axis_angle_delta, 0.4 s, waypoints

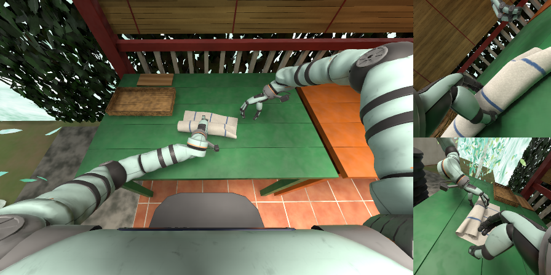R 509 -197 110, -40 8 -91, 27 96 -4, 34, tips 13 16 104, 17 62 105, 4 63 105. L 499 7 35, 45 -5 -89, -89 9 -46, 55, tips 13 -10 104, 18 -78 107, 4 -77 105. Base. Head 0 55. Camera 103 -1 607, 51 0 -86, 0 -100 0

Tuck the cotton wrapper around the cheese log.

right position: 0.0 0.0 0.0; gripper: 3.4; thumb: 0.0 -0.1 0.0; index: 0.0 0.0 0.0; middle: 0.0 0.1 0.0
left position: 0.1 0.0 0.3; rotation: 0.09 1.00 0.00 16.4; gripper: 3.9; thumb: 0.0 -1.2 -0.1; index: 0.0 0.3 0.0; middle: 0.0 1.1 -0.1
base: 0.0 0.0 0.0
head: -0.1 0.0
